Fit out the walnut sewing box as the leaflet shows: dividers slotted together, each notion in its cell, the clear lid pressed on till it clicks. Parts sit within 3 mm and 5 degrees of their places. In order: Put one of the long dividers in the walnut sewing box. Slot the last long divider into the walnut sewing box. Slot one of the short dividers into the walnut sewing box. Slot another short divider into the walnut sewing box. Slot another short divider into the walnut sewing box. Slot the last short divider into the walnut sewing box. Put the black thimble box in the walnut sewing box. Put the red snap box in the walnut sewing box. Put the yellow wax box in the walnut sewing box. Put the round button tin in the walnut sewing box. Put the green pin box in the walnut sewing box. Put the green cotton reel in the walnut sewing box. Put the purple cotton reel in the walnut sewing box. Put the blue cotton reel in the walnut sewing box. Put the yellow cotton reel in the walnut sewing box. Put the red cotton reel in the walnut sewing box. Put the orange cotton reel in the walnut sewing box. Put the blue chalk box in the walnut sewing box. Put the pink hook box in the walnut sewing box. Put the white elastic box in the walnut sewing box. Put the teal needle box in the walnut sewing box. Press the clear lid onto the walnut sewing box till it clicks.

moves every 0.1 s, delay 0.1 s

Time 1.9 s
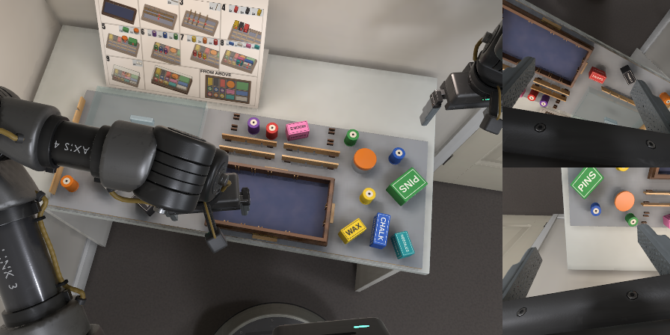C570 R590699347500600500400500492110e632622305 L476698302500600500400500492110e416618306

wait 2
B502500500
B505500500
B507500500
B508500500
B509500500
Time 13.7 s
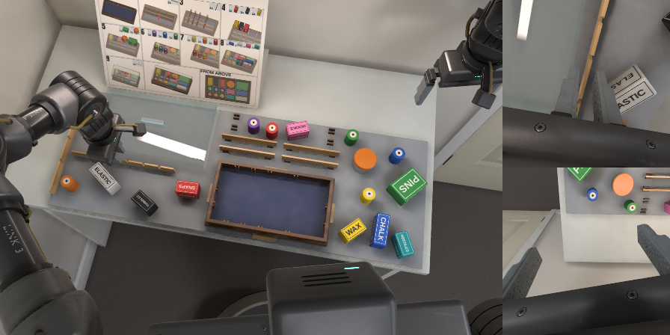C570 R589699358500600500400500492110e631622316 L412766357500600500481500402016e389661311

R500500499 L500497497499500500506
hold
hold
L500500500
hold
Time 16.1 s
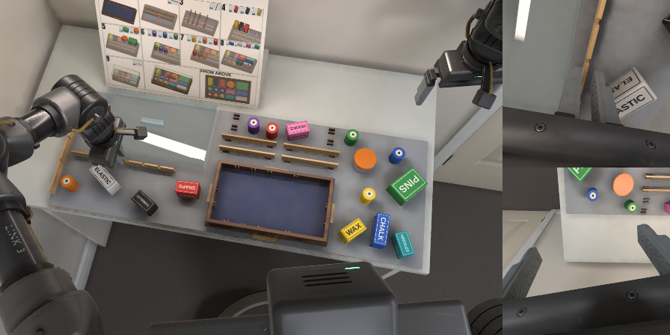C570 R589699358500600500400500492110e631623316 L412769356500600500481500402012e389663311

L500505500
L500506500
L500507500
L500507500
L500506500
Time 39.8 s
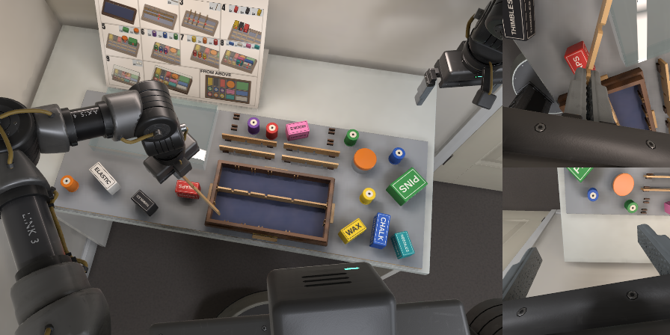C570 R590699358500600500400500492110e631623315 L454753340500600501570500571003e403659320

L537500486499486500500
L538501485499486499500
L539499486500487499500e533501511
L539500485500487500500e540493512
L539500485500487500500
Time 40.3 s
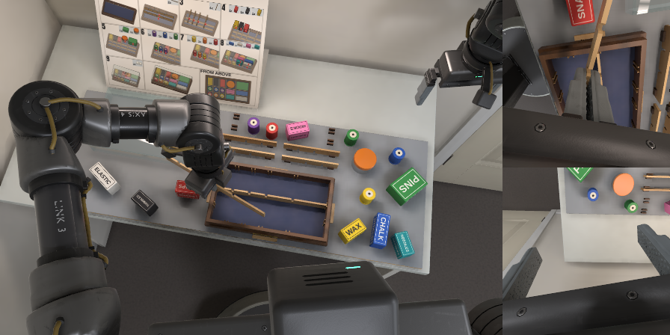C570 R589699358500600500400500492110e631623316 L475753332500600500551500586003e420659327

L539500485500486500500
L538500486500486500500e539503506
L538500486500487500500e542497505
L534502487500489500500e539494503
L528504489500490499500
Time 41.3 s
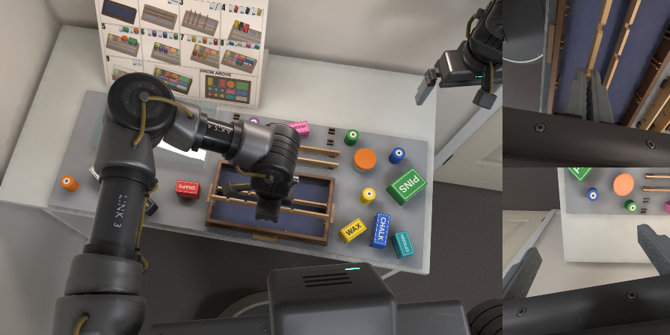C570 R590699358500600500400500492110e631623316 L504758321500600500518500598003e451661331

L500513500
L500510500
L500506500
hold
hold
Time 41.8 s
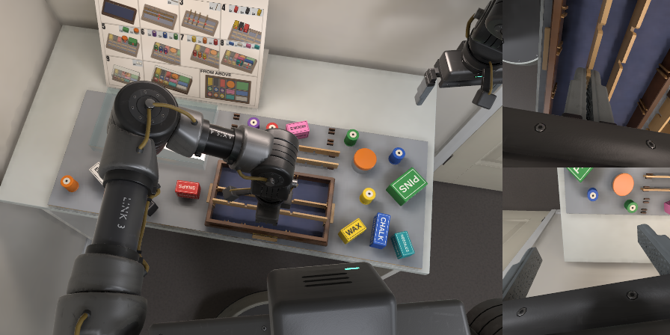C570 R589699358500600500400500492110e631623316 L504764321500600500518500598003e452666331

hold
L500501500e501497500
L500502500
L500503500
L499504499
L499504500
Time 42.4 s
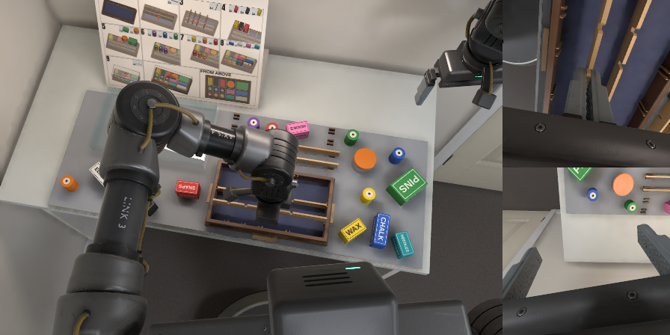C570 R589699358500600500400500492110e631623316 L504765321500600500517500598003e452666331

L500504500
L500504500
L500504500
L500504500
L500503500
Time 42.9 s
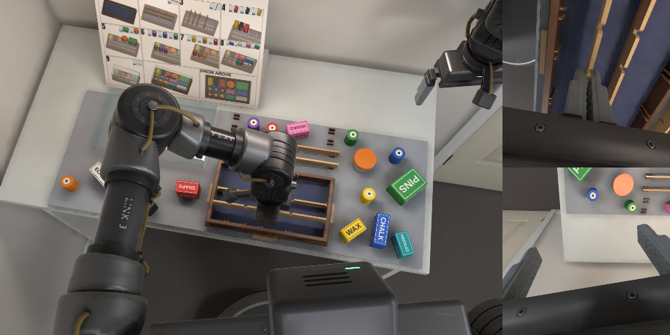C570 R589699358500600500400500492110e631623316 L504767321500600500517500598003e452668330

hold
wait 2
L499501499
L499503500
L500505500
L500506500
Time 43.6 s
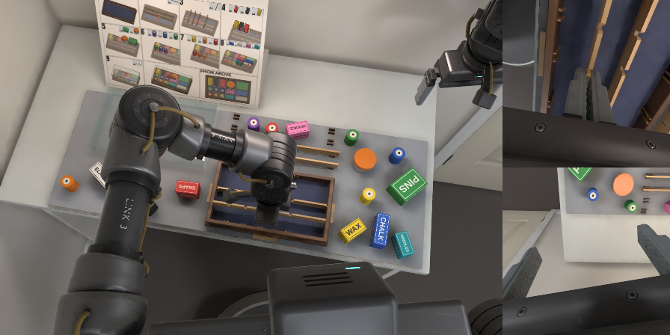C570 R589699358500600500400500492110e631623316 L504768321500600500518500598003e452669330

L500507500
L500507500
L500507500
L500506500
L500505500
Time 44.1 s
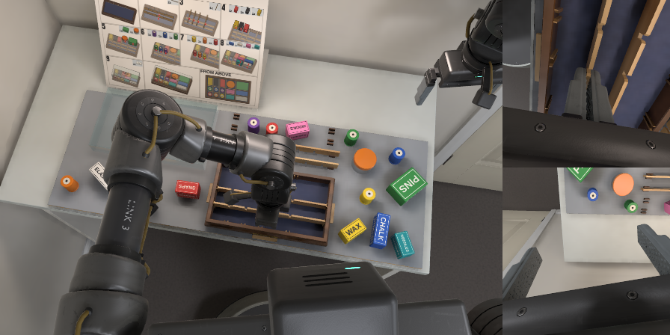C570 R589699358500600500400500492110e631623316 L504772321500600500518500598003e452672330

L500503500
hold
R501500500 L500503500
hold
hold
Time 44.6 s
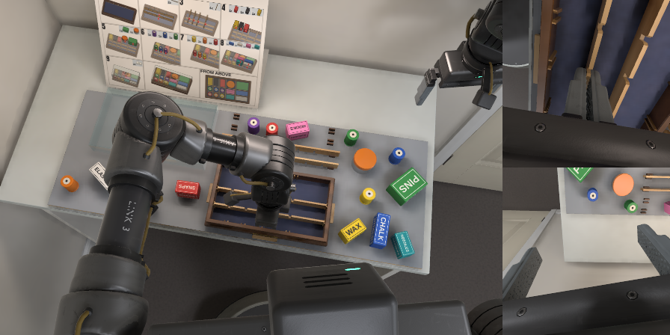C570 R590699358500600500400500492110e632623316 L504773321500600500518500598003e453672330

hold
L500503500500500500514
L500503500500500500512
hold
L500501500
hold
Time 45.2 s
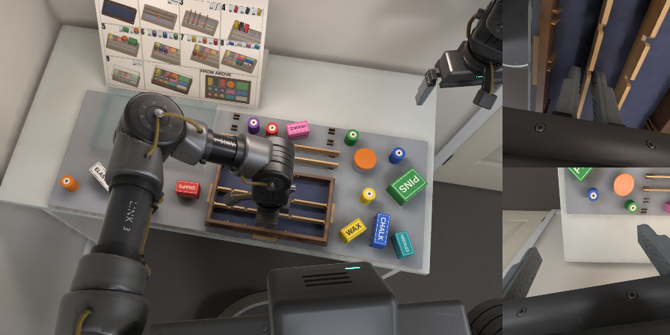C570 R590699358500600500400500492110e632623316 L504774321500600500518500598015e453673330

R499499500
hold
R499500500
hold
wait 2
L500497500
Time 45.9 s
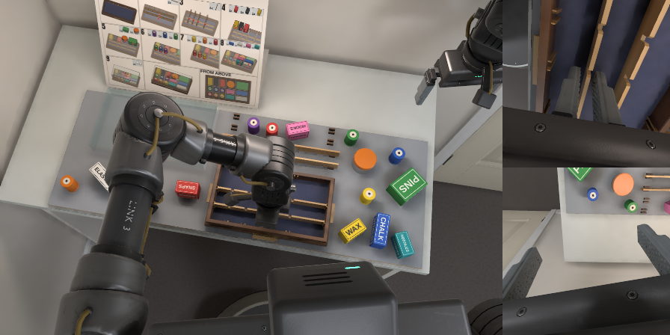C570 R589699359500600500400500492110e631623316 L504774321500600500518500598015e453673330

L500494500
L500490500
L500486499
L499481500
L499479502
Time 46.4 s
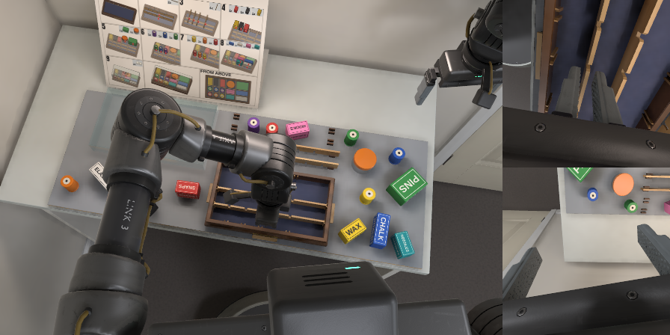C570 R589699359500600500400500492110e631623316 L504770321500600500517500598015e452670330

L498480508
R500500499 L498485514
L496490523e495486501
R500500500 L494494530
L493496535
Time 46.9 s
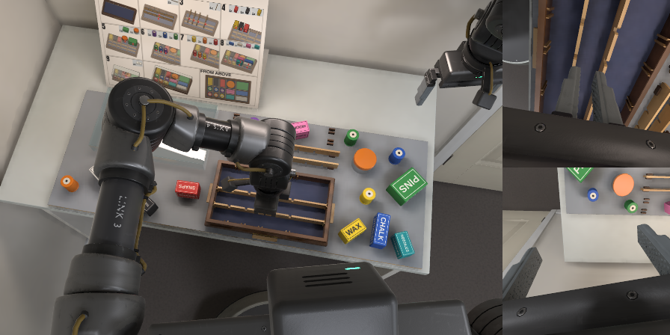C570 R590699358500600500400500492110e632623316 L503761327500600500518500598015e450663331

L493499537
L493499538
L493499538
L493498538
L493499538
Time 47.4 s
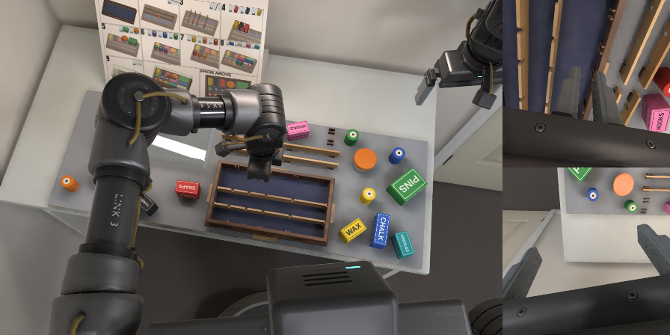C570 R589699358500600500400500492110e632623316 L499760346500600500518500598015e449661331

L494499537
L494499536
L494501532
L495504526
L497507517
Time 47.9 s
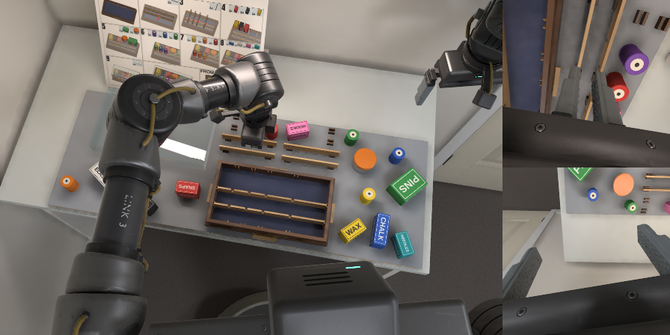C570 R590699358500600500400500492110e632623316 L496760365500600500518500598015e454661331

L499509510
L499510504
L499509501
L500507499
L501504499
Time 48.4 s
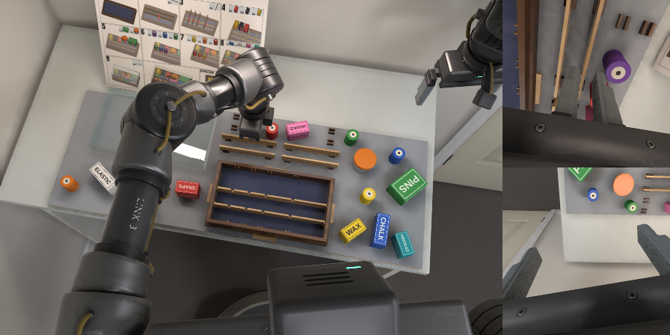C570 R590699358500600500400500492110e632623316 L495764370500600500518500598015e458666330

hold
L500500500
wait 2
L499500500
hold
L499500501
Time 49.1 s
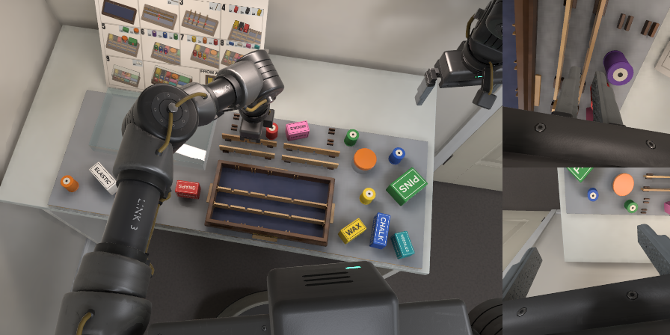C570 R590699358500600500400500492110e632623316 L495765370500600500518500598015e458666330

hold
L500500500
hold
hold
L500502500
L500504500
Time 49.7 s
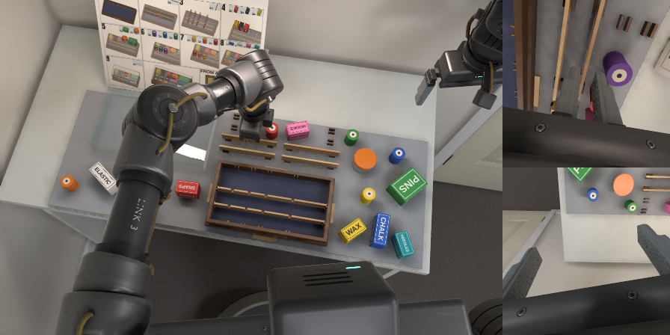C570 R590699358500600500400500492110e632623316 L495765370500600500518500598015e458666330

L500507500
L500508500
L500510499
L500510499
L500510499
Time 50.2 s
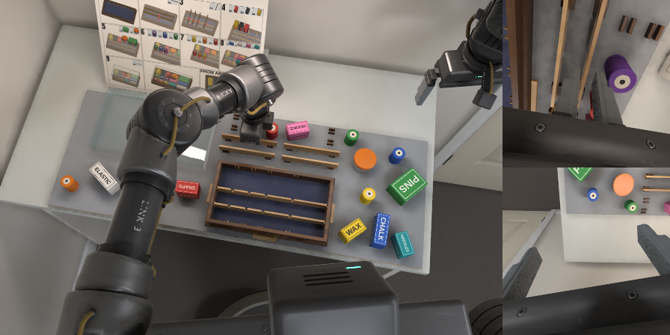C570 R590699358500600500400500492110e632623316 L495769370500600500518500598015e460669329

L500509500
L500507500
L500505500
hold
hold
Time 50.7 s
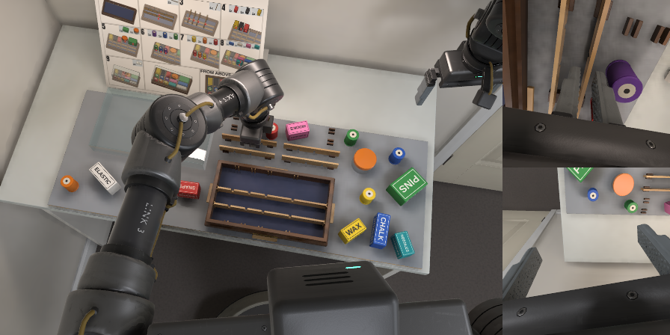C570 R590699358500600500400500492110e632623316 L495773370500600500518500598015e461673329

hold
hold
hold
L501499500
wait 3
L500500500500500500485
hold
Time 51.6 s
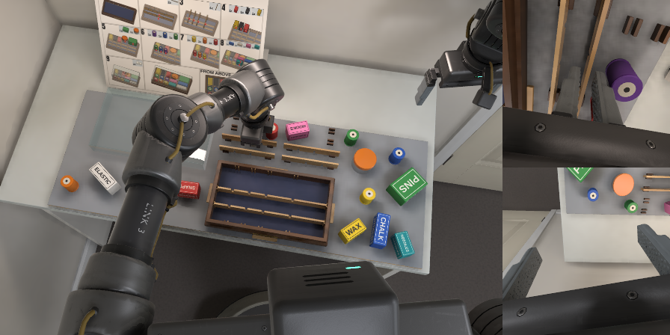C570 R590699358500600500400500492110e632623316 L496773370500600500518500598015e461673329

hold
hold
hold
hold
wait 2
L500498499e499494501
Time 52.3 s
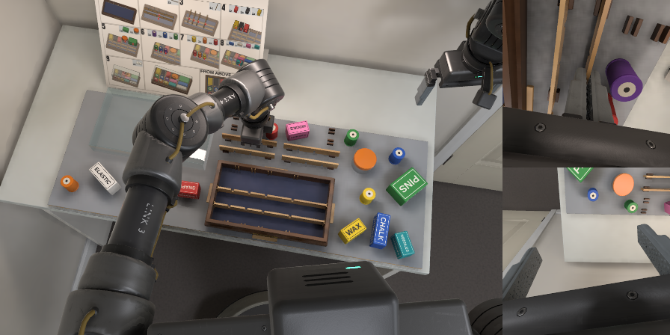C570 R590699358500600500400500492110e632623316 L496773370500600500518500598003e462673329

L500495499
L500490500
L500485500
L500481500
L500479500
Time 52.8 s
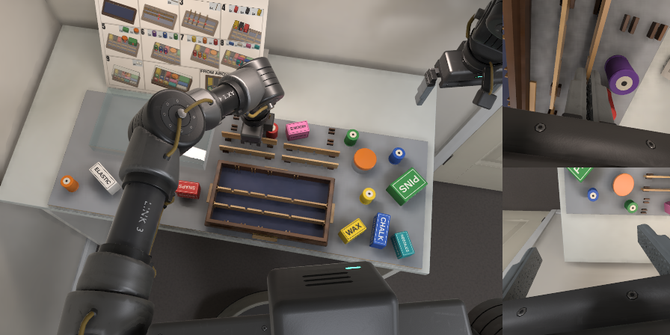C570 R590699358500600500400500492110e632623316 L496769370500600500518500598003e460669329

L499478500
L499479498500502500500
L498483495500505500500
L497488491499508500500
L496493489499512500500
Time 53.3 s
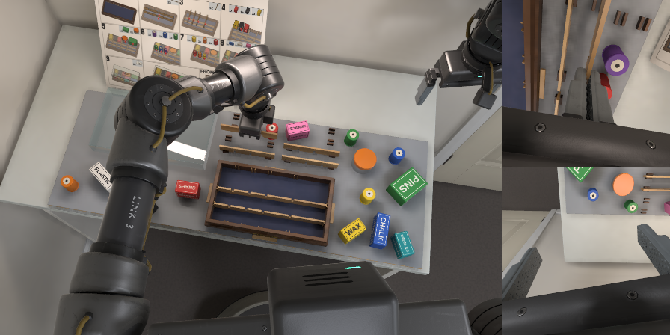C570 R590699358500600500400500492110e632623316 L495759369500600501521499598003e456661331

L495497487500515500500
L495499485500517500500
L494499484500518500500
L495500484500518500500
L494500484500517500500
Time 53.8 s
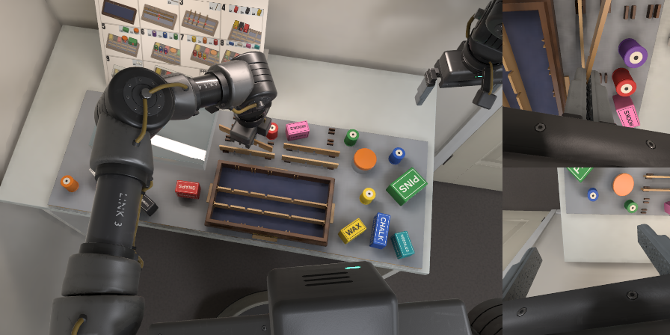C570 R590699358500600500400500492110e632623316 L493757362500600500546500589003e450656331

L495500485499517500500e491490501
L494500485499518500500
L494500484499518500500
L494499484500518500500
L494499484500518500500
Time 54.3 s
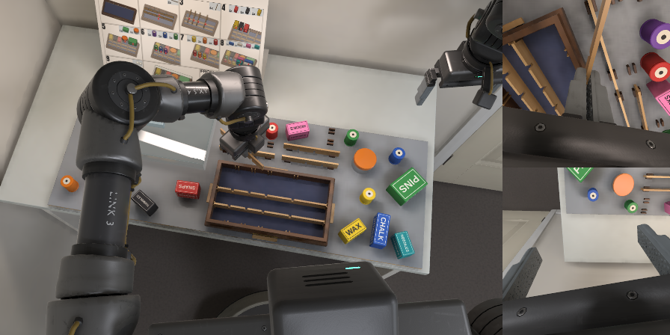C570 R590699358500600500400500492110e632623316 L490757354500600500571500570003e445652331

L494500484500517500500
L495500484500517500500
L494500484500518500500
L494500485500518500500
L494500485500518500500e496492499
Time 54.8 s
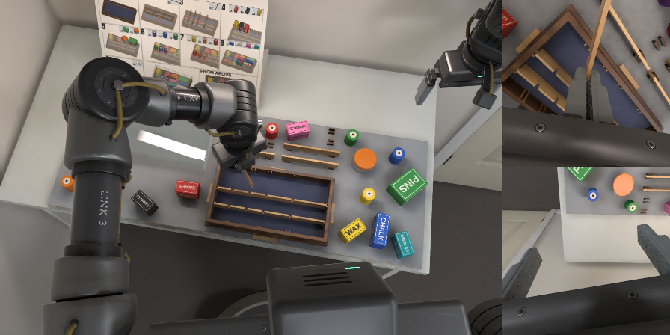C570 R590699358500600500400500492110e632623316 L487757346500600500590500544003e441649331

L495500484499518500500
L495499484499517500500
L494499484500517500500e491499499
L494500485500517500500e487504500
L494501485500518500500
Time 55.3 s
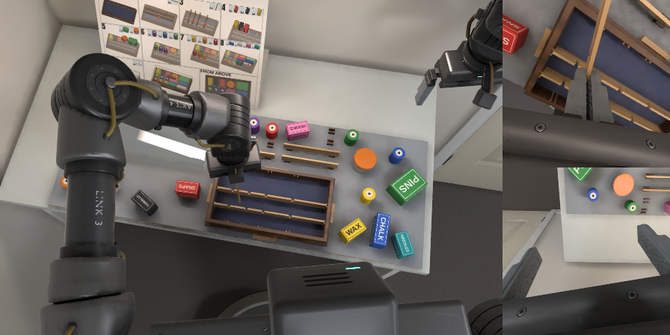C570 R590699358500600500400500492110e632623316 L484757338500600500599500513003e439646330

L494501486500517500500e490506499
Re499501499 L496503487500514500500e489511499
L497504490500511500500
L498508494500507500500
L499512496500504500500
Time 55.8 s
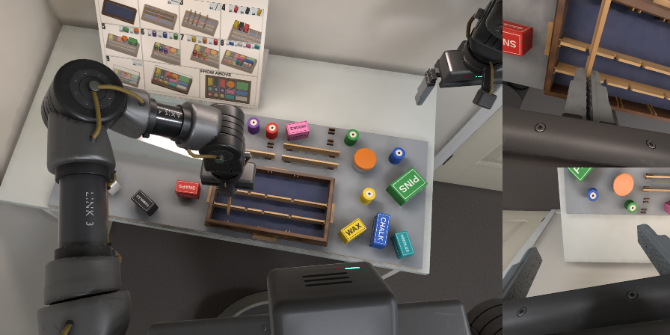C570 R589699358500600500400500492110e631622316 L482758332500600500599500486003e434650330

L500511499
L499510499
L499507499
L500504500
hold
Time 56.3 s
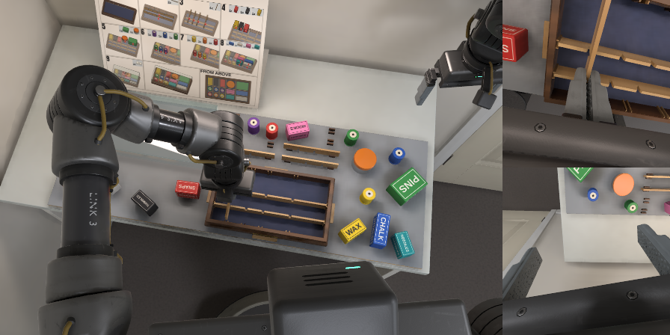C570 R590699358500600500400500492110e631622316 L481763330500600500598500482003e434654330

hold
hold
L499501499
hold
L499502499
L499503499
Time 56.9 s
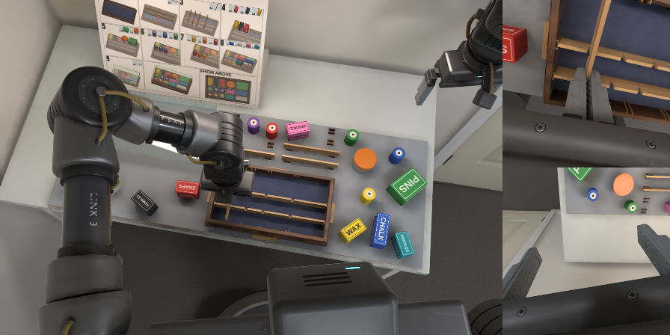C570 R590699358500600500400500492110e631622316 L481764330500600500598500482003e434655330

L499504499
L500504500
L501504500
L500503500
L500503500
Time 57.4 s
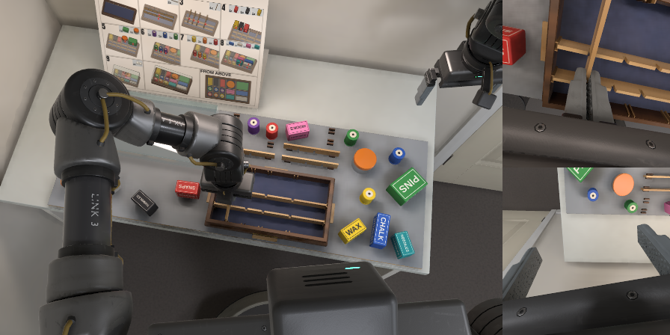C570 R590699358500600500400500492110e631622316 L481766330500600500598500483003e434657330

L500503500e495507499
hold
hold
hold
hold
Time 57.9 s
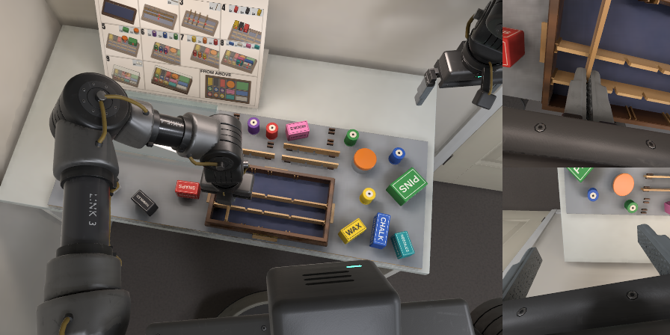C570 R589699358500600500400500492110e632621316 L481767330500600500598500483003e433659330

hold
L500501500
L500502500
L500503499
L500504500
L500505500
